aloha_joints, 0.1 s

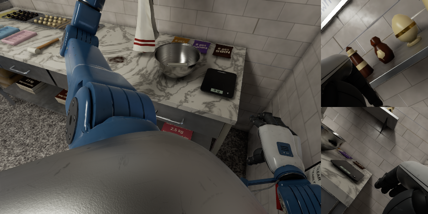R joints 30 14 -62 126 9 -56 26, 525 244 59, 33 46 -82, 47 67 57, 136, tips 21 -15 175, 30 149 177, 6 149 178, -18 150 173, -40 147 146. L joints -32 75 87 92 37 -78 21, 412 1046 498, 28 47 -84, -45 -70 -55, 0, tips 21 -55 178, 25 -75 179, 9 -64 89, -14 -61 79, -31 -59 72. Torso joints 380. Camera 85 79 593, 26 62 -74, 92 -38 0
[-0.564, 1.308, 1.518, 1.599, 0.643, -1.365, 0.361, 0.00, 0.021, -0.055, 0.178, 0.025, -0.075, 0.179, 0.009, -0.064, 0.089, -0.014, -0.061, 0.079, -0.031, -0.059, 0.072, 0.521, 0.252, -1.078, 2.196, 0.162, -0.976, 0.460, 1.00, 0.021, -0.015, 0.175, 0.030, 0.149, 0.177, 0.006, 0.149, 0.178, -0.018, 0.150, 0.173, -0.040, 0.147, 0.146, 0.380]

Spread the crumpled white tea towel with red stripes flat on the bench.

[-0.543, 1.363, 1.504, 1.622, 0.575, -1.382, 0.425, 0.00, 0.023, -0.074, 0.171, 0.027, -0.055, 0.172, 0.009, -0.064, 0.090, -0.015, -0.060, 0.079, -0.031, -0.059, 0.072, 0.521, 0.252, -1.078, 2.196, 0.162, -0.976, 0.460, 1.00, 0.021, -0.015, 0.175, 0.030, 0.148, 0.177, 0.006, 0.149, 0.178, -0.018, 0.150, 0.173, -0.040, 0.147, 0.146, 0.380]
